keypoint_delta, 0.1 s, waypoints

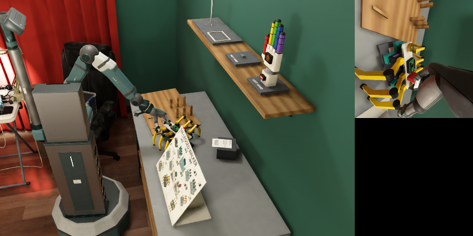R -65 1105 1450, 42 64 -64, 76 14 64, 54, tips 15 -1 125, 15 93 127, 7 44 74. Base. Camera 1258, 0 58 81, 100 0 0

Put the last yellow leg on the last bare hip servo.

R514485495478529523480518507t500504500i500505498m500500500 B500500500
